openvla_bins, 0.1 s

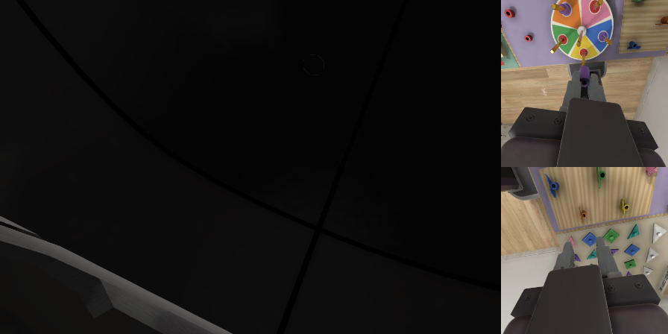R 285 7 577, 0 52 85, -32 -81 49, 38. L 79 97 485, 0 52 86, 100 -3 2, 16. Base. Camera 1469, 0 -52 -86

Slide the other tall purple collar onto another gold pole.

128 128 128 128 128 128 103 136 121 133 128 129 130 0 128 128 128
